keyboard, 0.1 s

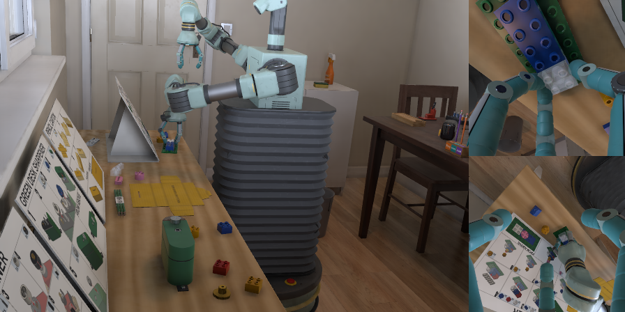R -194 272 2275, 1 100 -1, 53 -1 -85, 83, tips 0 -50 147, 43 24 147, -43 25 147. L -214 571 2055, 0 100 -1, -100 0 -7, 18, tips 0 35 147, 5 -6 146, -5 -6 146. Base. Camera 598, 2 29 96, 100 -7 0

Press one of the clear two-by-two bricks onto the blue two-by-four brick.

L> f2
